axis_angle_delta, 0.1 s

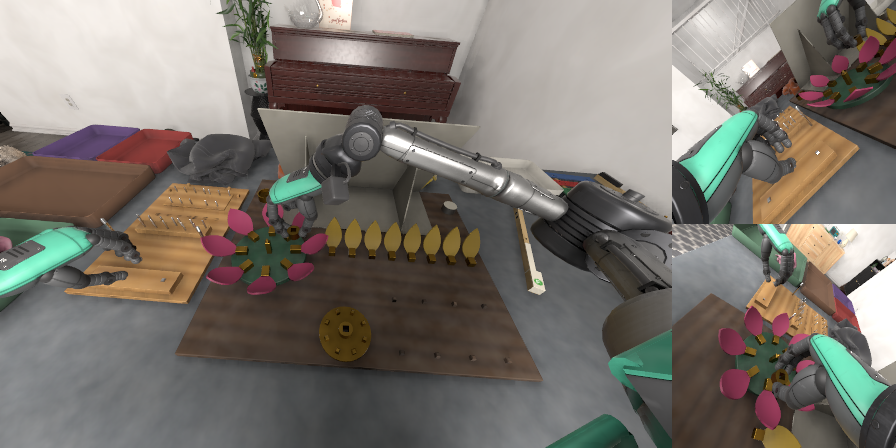R 474 -55 113, 0 0 -100, 45 89 0, 17, tips 15 31 124, 24 62 126, 6 63 125, -10 43 56, -22 41 51. L 488 238 80, 33 -25 -91, -71 56 -42, 15, tips 15 -31 125, 21 -62 126, 4 -62 126, -12 -62 122, -28 -65 109. Base. Camera 173 -26 428, 66 -25 -70, -29 -95 6

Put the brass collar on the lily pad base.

right position: 1.2 2.6 0.1; rotation: -0.09 -0.29 0.95 1.6; gripper: 0.2; thumb: 0.2 1.4 -0.4; index: -0.1 -0.8 -0.3; middle: -0.1 -0.6 -0.2; ring: 0.0 0.0 0.0; little: 0.1 0.0 0.0
left position: 0.0 0.0 0.0; gripper: 1.5; thumb: 0.0 0.0 0.0; index: 0.0 0.0 0.0; middle: 0.0 0.0 0.0
base: 0.0 0.0 0.0
